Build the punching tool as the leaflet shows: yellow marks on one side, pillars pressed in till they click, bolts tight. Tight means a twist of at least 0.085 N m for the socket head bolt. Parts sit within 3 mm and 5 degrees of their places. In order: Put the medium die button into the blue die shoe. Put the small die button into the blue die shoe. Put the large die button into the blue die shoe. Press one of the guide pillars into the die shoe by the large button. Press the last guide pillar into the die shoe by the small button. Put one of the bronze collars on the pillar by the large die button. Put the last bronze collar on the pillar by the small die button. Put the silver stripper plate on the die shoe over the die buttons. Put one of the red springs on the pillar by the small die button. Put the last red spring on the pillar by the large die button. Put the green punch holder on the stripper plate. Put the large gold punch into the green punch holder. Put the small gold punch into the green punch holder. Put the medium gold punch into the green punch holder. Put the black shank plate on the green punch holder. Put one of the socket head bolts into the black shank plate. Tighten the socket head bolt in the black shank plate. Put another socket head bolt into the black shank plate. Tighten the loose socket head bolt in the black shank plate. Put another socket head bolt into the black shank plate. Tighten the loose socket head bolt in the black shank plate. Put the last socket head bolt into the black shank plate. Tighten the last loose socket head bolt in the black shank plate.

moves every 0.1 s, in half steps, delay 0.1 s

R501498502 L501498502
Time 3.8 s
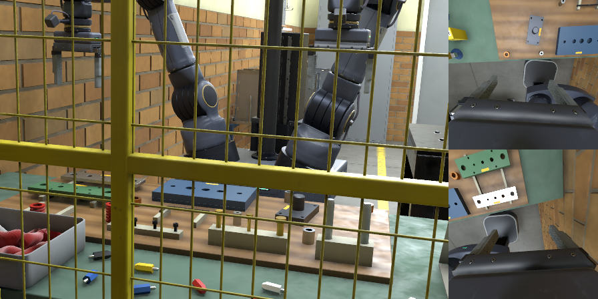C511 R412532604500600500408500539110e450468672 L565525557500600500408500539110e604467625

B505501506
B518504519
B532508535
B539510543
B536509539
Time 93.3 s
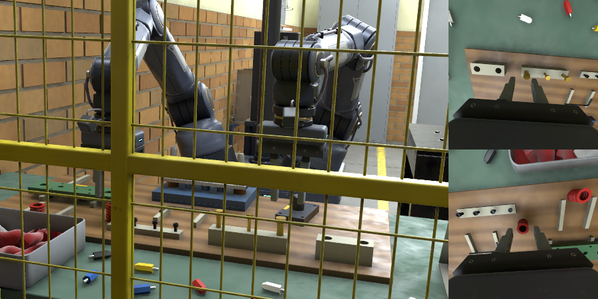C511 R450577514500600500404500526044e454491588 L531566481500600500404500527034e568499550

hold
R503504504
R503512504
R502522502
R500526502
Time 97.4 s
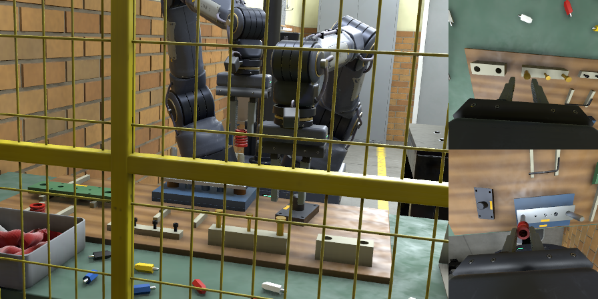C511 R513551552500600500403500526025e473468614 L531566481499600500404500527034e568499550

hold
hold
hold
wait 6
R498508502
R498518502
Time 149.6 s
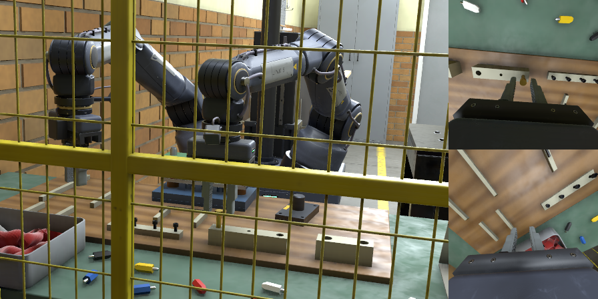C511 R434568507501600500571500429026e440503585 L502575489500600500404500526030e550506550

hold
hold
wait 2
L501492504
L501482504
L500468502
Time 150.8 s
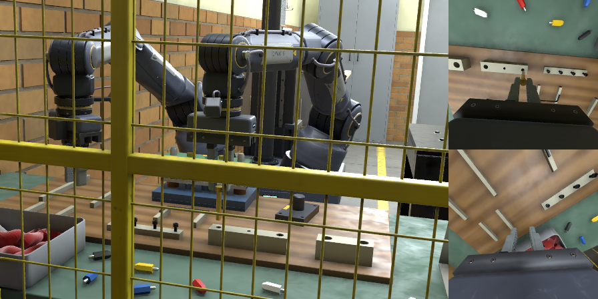C511 R434568507501600500571500429026e440503585 L501560491500600500403500526013e550500554

L493430584
L492440594
L491452602
L492460604e534446547
L490466607
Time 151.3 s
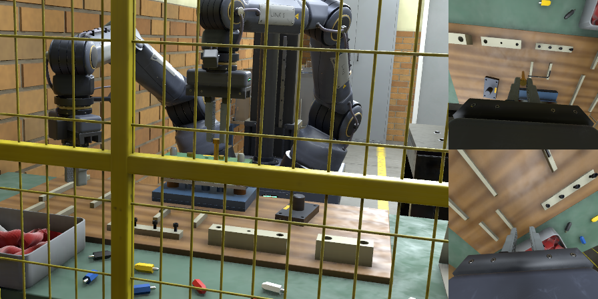C511 R434568507501600500571500429026e440503585 L499545511500600500403500526013e557485565

L488470609
L489478611
L489482613
L490490609
L490496605
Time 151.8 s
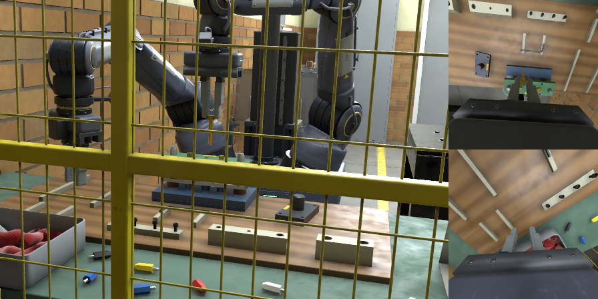C511 R434568507501600500571500429026e440503585 L496538541500600500403500526013e565472580

L493510588
L496518563
R502498502 L499520533
L500516512
hold
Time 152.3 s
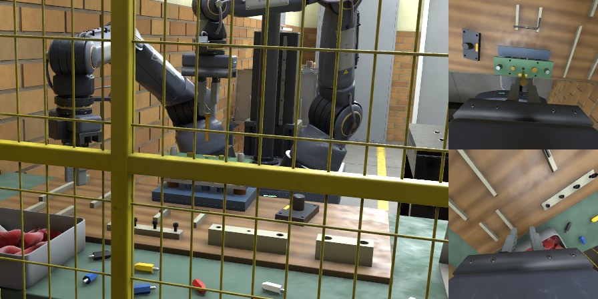C511 R434568507501600500571500429026e440503585 L494542557500600500403500526013e566470585

hold
hold
hold
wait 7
L502508502
L502518500
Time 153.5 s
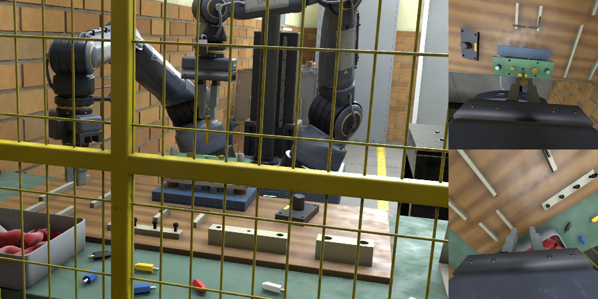C511 R434568507501600500571500429026e440503585 L494543557500600500404500526013e566470585

L502530500
L502534502
L502528502
L502518502
L502508502
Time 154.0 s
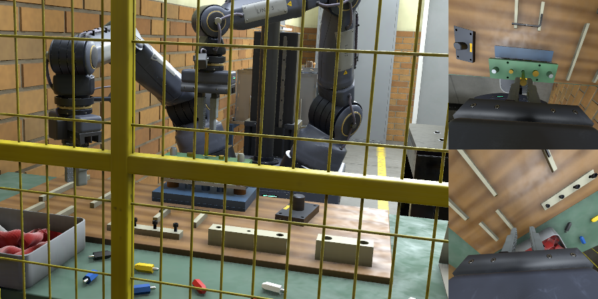C511 R434568507501600500571500429026e440503585 L494550557500600500404500526013e565471583

L502504502
L502504502
L502506502
hold
hold
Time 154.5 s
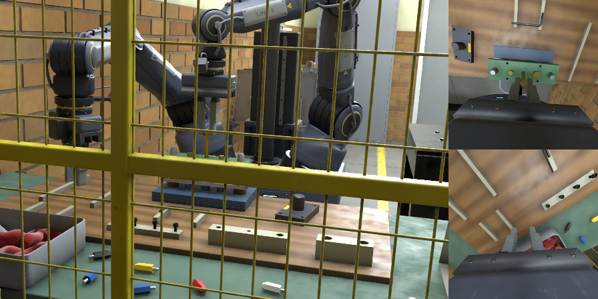C511 R434568507501600500571500429026e440503585 L494552557500600500404500526013e565471583

hold
L502510502
L502522502
L502534502
L500536502
L502540502
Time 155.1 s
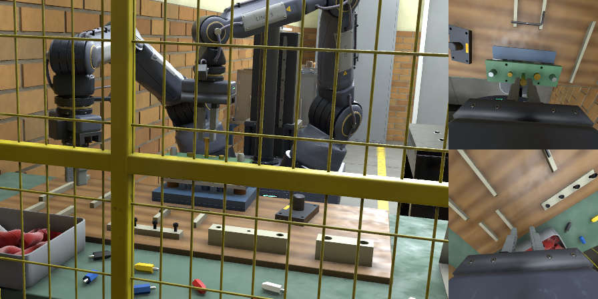C511 R434568507501600500571500429026e440503585 L494556557500600500404500526013e564471582

L502538502
L502526500
L500516502
hold
L502502502
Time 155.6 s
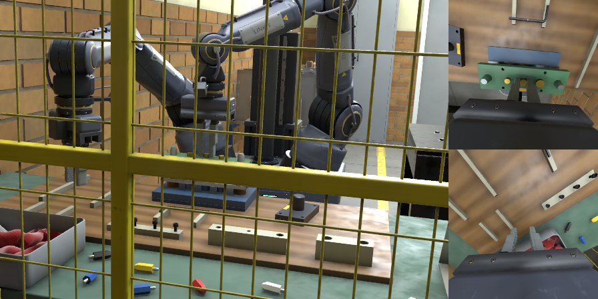C511 R434568507501600500571500429026e440503585 L494564557500600500403500526013e561473580

hold
hold
L502502502500500500514
L502502502500500500510
hold
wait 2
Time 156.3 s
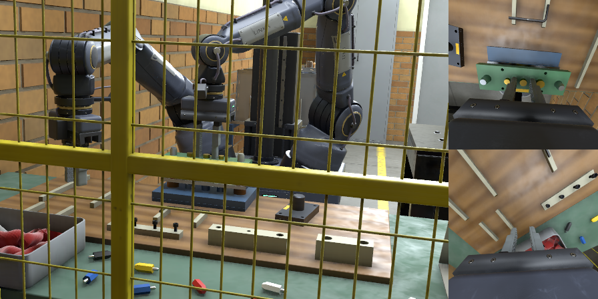C511 R434568507501600500571500429026e440503585 L494565557500600500403500526027e561473580

hold
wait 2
L500484502
L504470499500498500504
L517460493500486502500
L536460484500474500510
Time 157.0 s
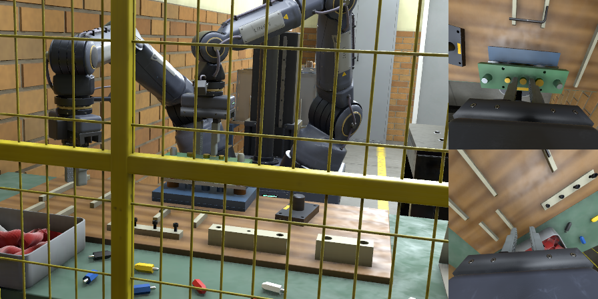C511 R434568507501600500571500429026e440503585 L494562557500600500403500526023e562472581

L555470473500466500500
L568482467500464500506
L575494462500462500500
L573500464500462500506
L573506462500460500500
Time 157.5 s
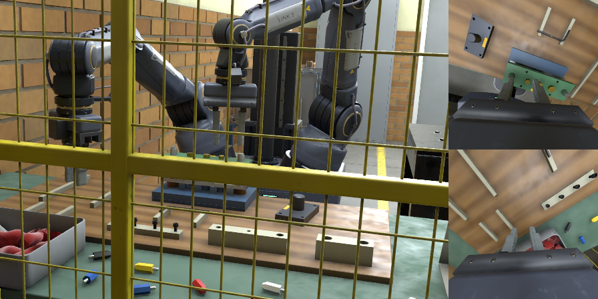C511 R434568507501600500571500429026e440503585 L509556549500600500400500495045e574469585

L573510464500460500500
L573514464500462500500
L571518465500462498500
L569522465500462498500
L568528467500462500500
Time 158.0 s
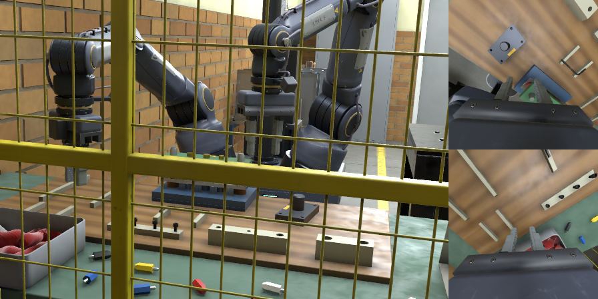C511 R434568507501600500571500429026e440503585 L528559539500600501408500461045e582468587

L566534468498462500500
L562542470498462500500
L545546479500466500500
L530546487500472500500e498512476
L515534494500482498500
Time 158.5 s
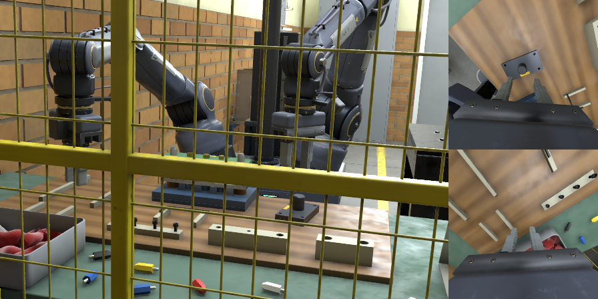C511 R434568507501600500571500429026e440503585 L542570532500600501425500434045e584470584

L506520499
L500508502500498500500
hold
hold
hold
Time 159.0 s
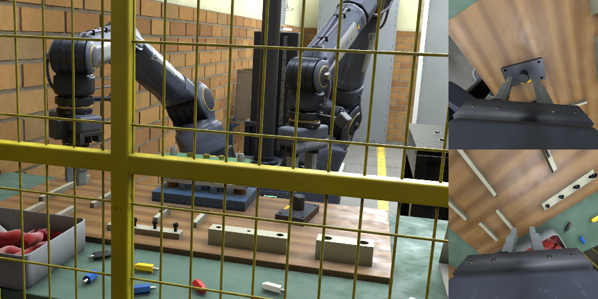C511 R434568507501600500571500429026e440503585 L543574531500600500429500429045e583471582

L500508502
L498520500
L498532500
L500536502
L500530502
L500520502
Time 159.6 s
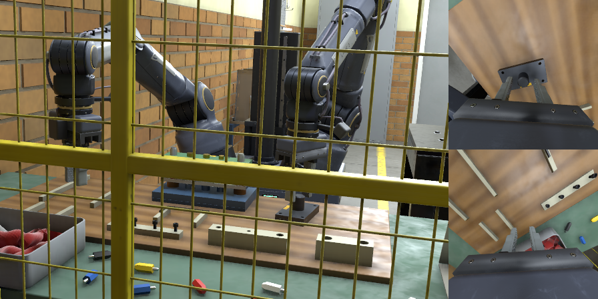C511 R434568507501600500571500429026e440503585 L543580531500600501429500430045e581472579

hold
L502502502
hold
L502500502498500500460
L500498502498500500460
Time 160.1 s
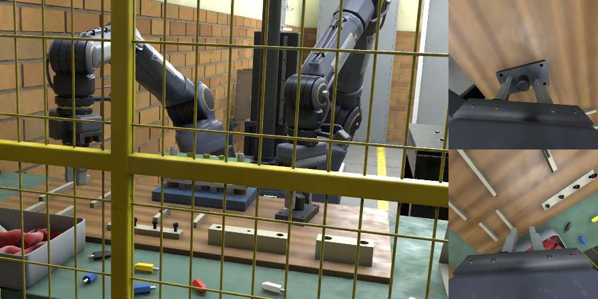C511 R434568507501600500571500429026e440503585 L543583531500600500429500430045e580473578

L500498502500500500460
hold
L500500502500500500460
L500498502500500500472
hold
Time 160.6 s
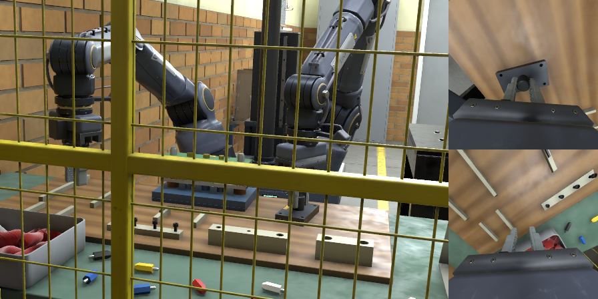C511 R434568507501600500571500429026e440503585 L543583531500600500429500430024e580473578

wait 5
L500484502500504500500
L498464502500510500500
L490432503498526500500
L481402511498544500500
L467392519498556500500
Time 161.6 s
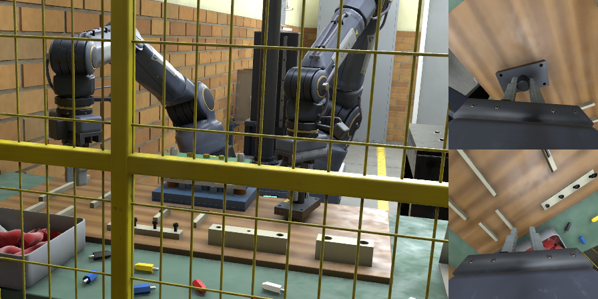C511 R434568507500600500571500429026e440503585 L542574532500600500421500439024e584470583

L450398528500558500500
L433412537500560500500
L424426542500558502500
L414438548500560502500
L412450548500558500500
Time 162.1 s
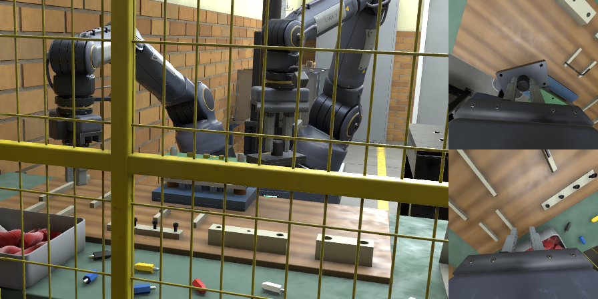C511 R434568507501600500571500429026e440503585 L527552540500600500401500487024e583468588

L407464551500558500500
L403474553498558500500
L403490553498558500500
L411504550500556500500
L431520539500548502500
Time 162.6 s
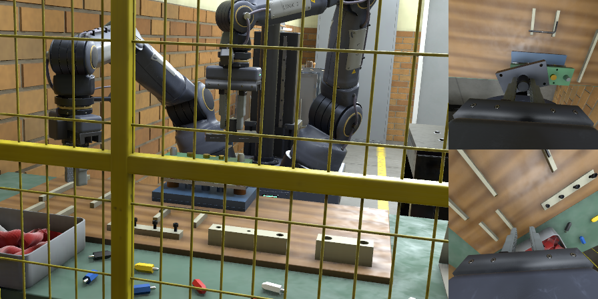C511 R434568507500600500571500429026e440503585 L505547551501600499406501533024e573469585

L454530527500538502500
L484528513500520500500
L497516505500508500500
L504504501
hold
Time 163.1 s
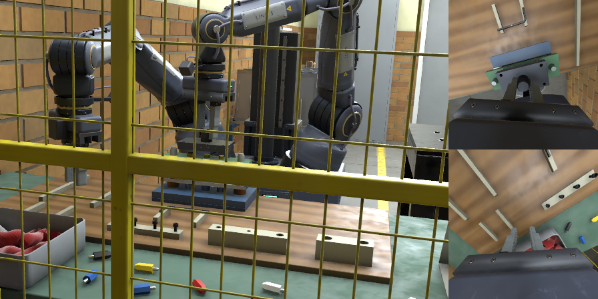C511 R434568507501600500571500429026e440503585 L494554557500600500418500558024e565472581

L502494502
hold
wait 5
L502502502
L502508502
L504512501
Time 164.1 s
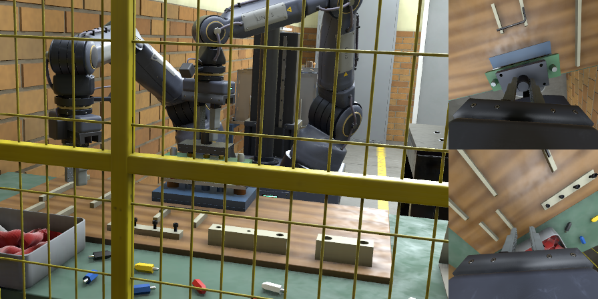C511 R434568507501600500571500429026e440503585 L494556557500600500418500558024e565472581

L504508501
hold
hold
L500496500
hold
L502496500
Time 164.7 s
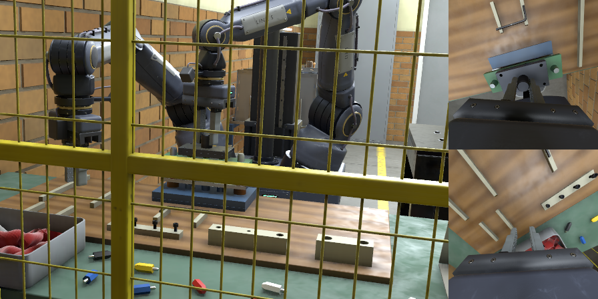C511 R434568507501600500571500429026e440503585 L494557557500600500418500558024e564472580

L504496499
L506496501
L507496503
L505496505
L501496508
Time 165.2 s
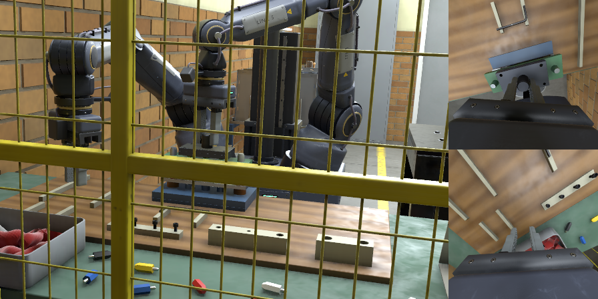C511 R434568507501600500571500429026e440503585 L494557557500600500418500558024e565472581

L499496506
L497496505
hold
L498494498
L500492498
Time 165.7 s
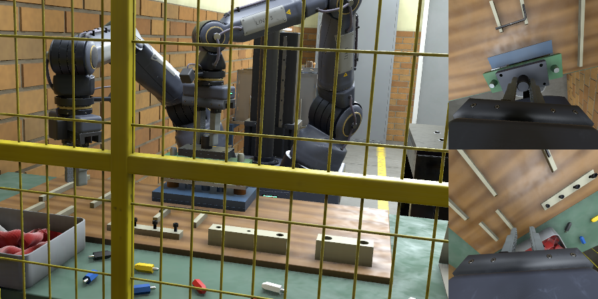C511 R434568507501600500571500429026e440503585 L494557557500600500418500558024e564472580

L502492498
L504494501
L505498503
hold
hold
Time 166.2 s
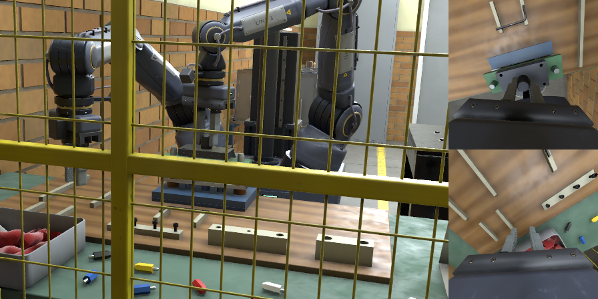C511 R434568507501600500571500429026e440503585 L494558557500600500418500558024e565472580

hold
L502498502
L502502502
L502502502
hold
hold
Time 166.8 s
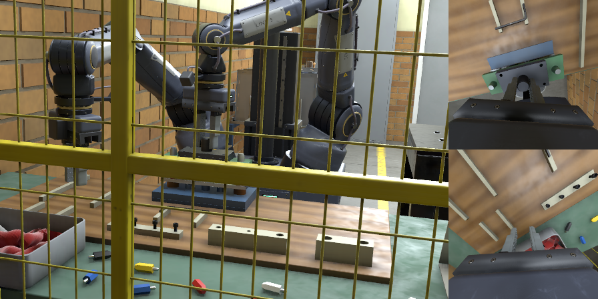C511 R434568507501600500571500429026e440503585 L494559557500600500418500558024e564472580

L502500502500500500514
L502500502500500500512
hold
hold
hold
hold
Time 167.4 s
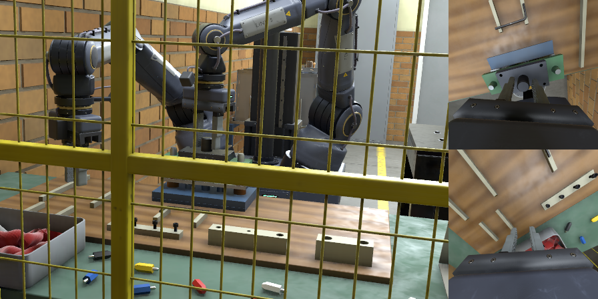C511 R434568507501600500571500429026e440503585 L494559557500600500418500558036e564473580

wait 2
R502488502500502502500 L500484502
R508478501500504500500 L502468502
R530482495498510500500 L504454501500498500500
R555496488500516500500 L514452498
R578520480500522500500 L539456488500494500500
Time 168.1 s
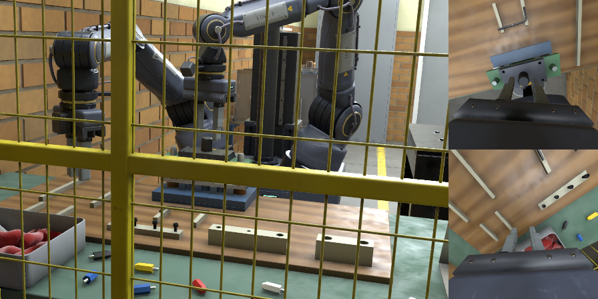C511 R438566506500600499567499426026e442502585 L494553557500600500418500557036e565472581

R584540479500528500500 L567466476500490500500
R569550485500526500500 L590478468500486500500
R545550491500520500500 L600484466500486500500
R519538495500512500500 L602490466500486500500
R506522499500506500500 L604494464500486500500
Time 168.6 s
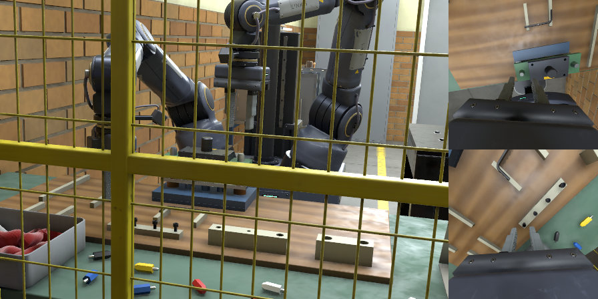C511 R454577502500600500550500414026e449505579 L516546549500600500412500548036e582468588

R500508502 L607498461500486500500
R501502504 L604500464500486498500
L604504464500486498500
L604508464500486498500
L604512464500486500500
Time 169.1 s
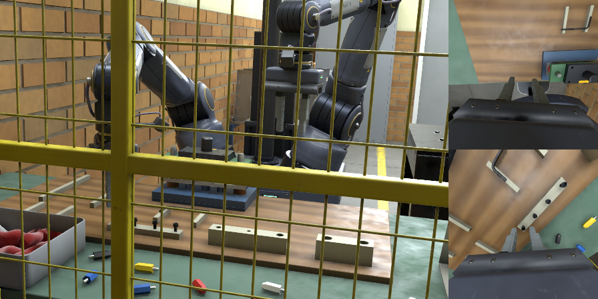C511 R454579502500600500550500413026e449506579 L543547539500600500407500536036e595467595

L600516464498486500500
L583520471498488500500
L562524480500490498500
L537522488500492498500
L516516496
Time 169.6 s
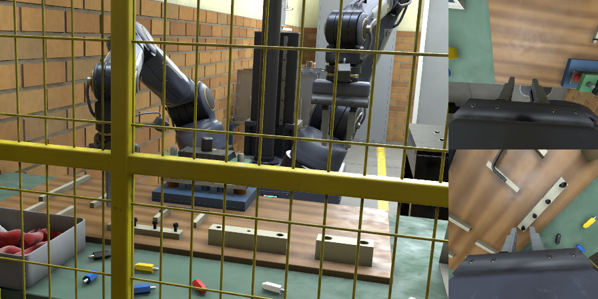C511 R454578502500600500550500413026e449506579 L562552532500600500404500527036e599468597

L504508499
R500498502 L502502502
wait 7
R498500502
hold
hold
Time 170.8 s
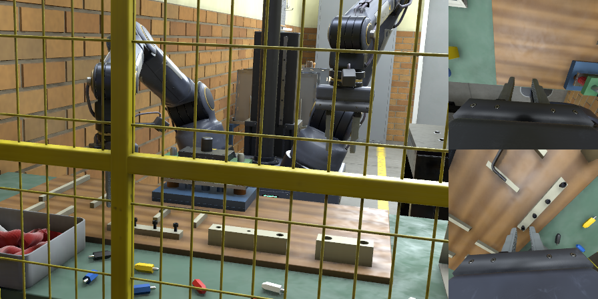C511 R454579502500600500550500413026e449506579 L563553532500600500404500526036e599468597

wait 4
R500508502
R500516502
R498520502
R498516502
hold
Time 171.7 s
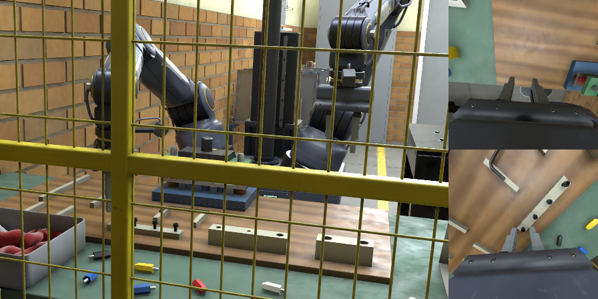C511 R453582502500600500550500413026e448507578 L563553532500600500404500526036e599468597

R500502502
hold
R500498502498500500474
hold
hold
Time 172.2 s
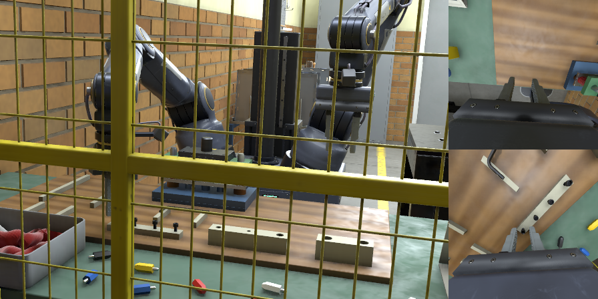C511 R453583502500600500550500413026e448507579 L563553532500600500404500526036e599468597

hold
hold
hold
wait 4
R500490502
R500480502
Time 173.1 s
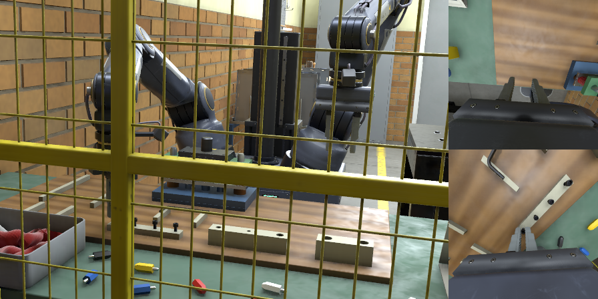C511 R453583502500600500550500413008e448507579 L563553532500600500404500526036e599468597

R500466502
R503458504500496500500
R506438511500486500500
R512424524500476500500
R523416545500468500500
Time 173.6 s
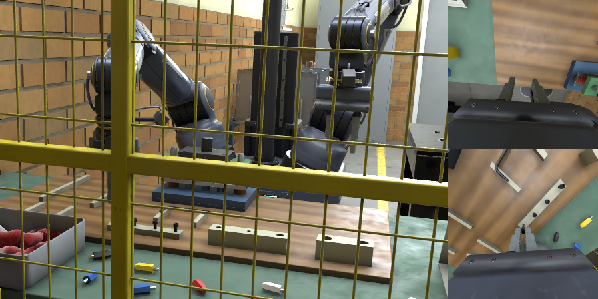C511 R454574502500600500553500415008e449503580 L563553532500600500404500526036e599468597

R532422564502466500500
R540428577500464500500
R545440584500464500500
R548448592500462500500
R549458594502462500500
